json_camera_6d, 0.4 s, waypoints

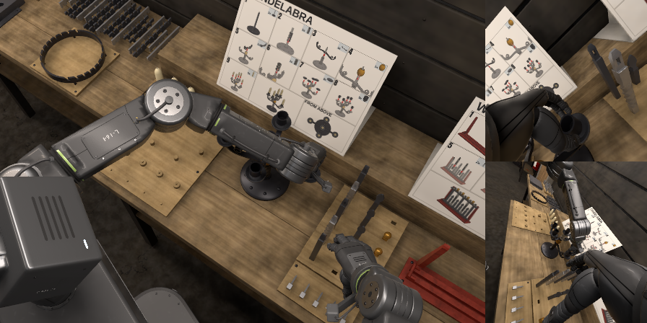R 184 206 871, -1 46 89, -18 -87 45, 81, tips 13 -10 103, 18 89 104, 3 89 105, -11 90 102, -24 88 86. L 174 20 1160, -1 47 88, -52 75 -40, 35, tips 12 -16 104, 20 -63 105, 5 -63 105, -8 -34 50, -18 -34 45. Base. Camera 1190, 1 -46 -89
{"right": {"position": [0.184, 0.206, 0.871], "rotation": [-0.984, 0.155, -0.091, -0.179, -0.874, 0.452], "gripper": 0.081, "thumb": [0.013, -0.010, 0.103], "index": [0.018, 0.089, 0.104], "middle": [0.003, 0.089, 0.105], "ring": [-0.011, 0.090, 0.102], "little": [-0.024, 0.088, 0.086]}, "left": {"position": [0.174, 0.020, 1.160], "rotation": [0.851, 0.467, -0.239, -0.525, 0.750, -0.404], "gripper": 0.035, "thumb": [0.012, -0.016, 0.104], "index": [0.020, -0.063, 0.105], "middle": [0.005, -0.063, 0.105], "ring": [-0.008, -0.034, 0.050], "little": [-0.018, -0.034, 0.045]}, "base": [0.000, 0.000, 0.000]}

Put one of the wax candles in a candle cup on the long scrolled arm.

{"right": {"position": [0.184, 0.206, 0.871], "rotation": [-0.984, 0.155, -0.091, -0.179, -0.874, 0.452], "gripper": 0.081, "thumb": [0.013, -0.010, 0.103], "index": [0.018, 0.089, 0.104], "middle": [0.003, 0.089, 0.105], "ring": [-0.011, 0.090, 0.102], "little": [-0.024, 0.088, 0.086]}, "left": {"position": [0.160, -0.042, 1.121], "rotation": [0.737, 0.610, -0.291, -0.676, 0.654, -0.340], "gripper": 0.042, "thumb": [0.012, -0.012, 0.104], "index": [0.020, -0.066, 0.105], "middle": [0.005, -0.067, 0.105], "ring": [-0.008, -0.034, 0.055], "little": [-0.017, -0.033, 0.049]}, "base": [0.000, 0.000, 0.000]}
